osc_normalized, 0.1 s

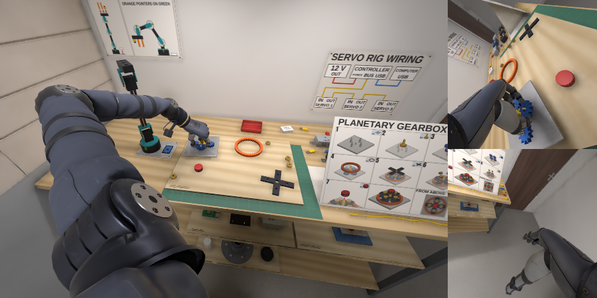R 388 -434 268, 0 0 -100, 100 0 0, 96, tips 15 -12 123, 21 106 124, 4 106 125, -13 107 122, -28 104 102. L 407 620 46, 13 18 -97, -74 67 2, 19, tips 16 -23 124, 15 -67 125, 7 -45 62, -10 -43 56, -22 -41 51. Base. Head 52 40. Camera 103 67 546, 47 60 -64, 79 -62 0

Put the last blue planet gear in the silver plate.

[0.000, 0.000, 0.000, 0.000, 0.000, 0.000, -1.00, 0.000, 0.000, 0.000, 0.000, 0.000, 0.000, 0.000, 0.000, 0.000, 0.000, 0.000, 0.000, 0.000, 0.000, 0.000, -0.002, 0.002, -0.003, 0.001, -0.001, -0.087, 0.92, 0.000, 0.000, 0.000, 0.000, 0.000, 0.000, 0.000, 0.000, 0.000, 0.000, 0.000, 0.000, 0.000, 0.000, 0.000, 0.000, 0.000, 0.000, 0.000, 0.000]
